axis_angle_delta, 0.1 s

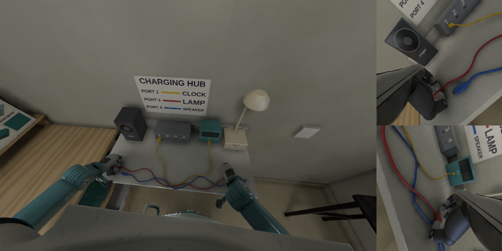R 337 -178 0, 15 -41 -90, 95 32 1, 12, tips 17 28 106, 17 67 107, 6 43 74. L 314 393 -5, 1 7 -100, -100 -1 -1, 0, tips 17 -35 106, 19 -56 106, 7 -45 63. Base. Camera 115 8 631, 63 7 -77, 11 -99 0

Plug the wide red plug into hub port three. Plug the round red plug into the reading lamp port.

right position: -0.1 0.0 -0.6; rotation: -0.23 0.68 -0.69 0.2; gripper: 1.5; thumb: 0.2 -0.2 0.1; index: 0.0 0.0 0.0; middle: 0.0 0.0 0.0
left position: -0.2 0.1 -0.4; rotation: 0.19 0.96 0.19 0.5; gripper: 0.1; thumb: 0.1 -0.4 -0.1; index: 0.0 0.5 -0.1; middle: 0.0 0.1 0.1
base: 0.0 0.0 0.0
